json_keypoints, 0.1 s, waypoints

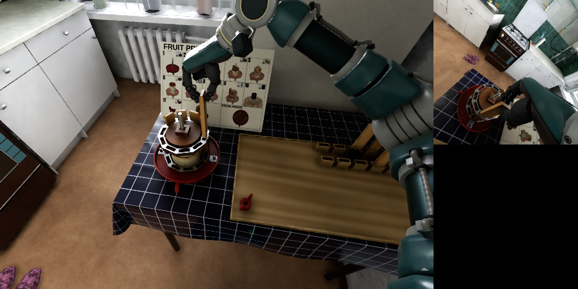R 539 52 297, 2 2 -100, 13 99 3, 5, tips 15 35 123, 24 55 125, 6 55 125, -10 42 56, -22 42 51. Base. Camera 132 1 597, 65 2 -76, 4 -100 0
{"arm": {"points": [536.4, 49.4, 417.3, 537.6, 39.8, 297.1, 540.8, 64.3, 297.7], "thumb": [14.7, 35.2, 123.5], "index": [24.0, 54.9, 124.9], "middle": [6.3, 54.9, 125.0], "ring": [-9.9, 41.9, 55.9], "little": [-22.1, 41.6, 51.0]}, "base": [0.0, 0.0, 0.000]}

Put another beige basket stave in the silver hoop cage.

{"arm": {"points": [535.1, 49.1, 404.8, 537.5, 42.9, 284.5, 540.5, 62.7, 285.3], "thumb": [17.3, 53.8, 116.3], "index": [21.7, 45.2, 121.0], "middle": [5.5, 45.0, 120.1], "ring": [-10.0, 41.7, 56.4], "little": [-21.7, 41.6, 50.9]}, "base": [-0.1, -0.4, 0.000]}
